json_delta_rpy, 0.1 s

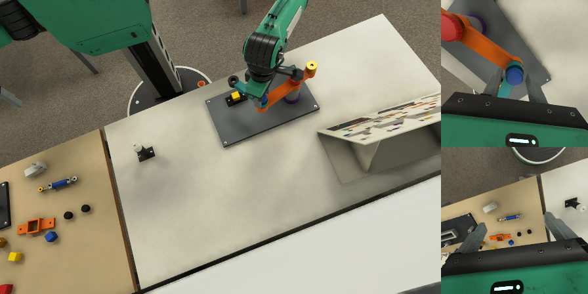R 399 -291 320, 0 0 -100, 0 100 0, 110. L 493 427 154, 1 -1 -100, 74 -67 2, 45. Camera 899 310 891, -36 -5 -93, 23 96 -14

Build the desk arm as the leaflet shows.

{"left": {"position": {"x": 0.0, "y": 0.0, "z": 0.4}, "rotation": {"roll": -0.1, "pitch": 0.0, "yaw": 0.5}}}
